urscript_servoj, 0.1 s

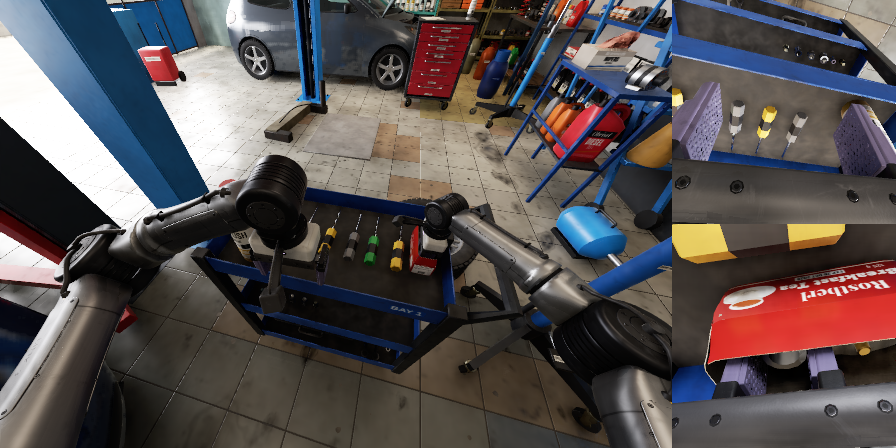R joints 80 24 -86 63 82 -86 133, 659 -174 850, 0 0 -100, 100 -5 0, 32. L joints 82 33 -61 118 95 -115 84, 430 128 1047, 0 0 -100, 0 100 0, 94. Torso joints 254. Camera 237 15 1402, 65 12 -75, 18 -98 0
servoj([1.3927, 0.4157, -1.5015, 1.1081, 1.4257, -1.4952, 2.3159]) # right
rq_move(169) # right
servoj([1.4232, 0.5774, -1.0576, 2.0509, 1.6625, -2.0106, 1.4620]) # left
rq_move(0) # left
set_torso([0.254])

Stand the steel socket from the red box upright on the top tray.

servoj([1.4187, 0.4216, -1.4865, 1.1220, 1.4359, -1.5299, 2.3210]) # right
rq_move(198) # right
servoj([1.4235, 0.5767, -1.0578, 2.0495, 1.6617, -2.0105, 1.4612]) # left
